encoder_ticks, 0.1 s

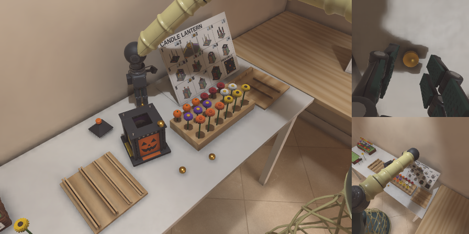R joints 93 47 39 70 115 46 -11, 800 -540 51, 0 0 -100, -39 92 0, 43. Torso joints 843. Base. Camera 502 324 878, 11 -68 -73, -99 -16 0
3111,2578,2488,2843,3351,2575,1926,43,843,0,0,2048

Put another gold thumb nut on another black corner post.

3083,2570,2494,2826,3352,2557,1921,43,843,0,0,2048
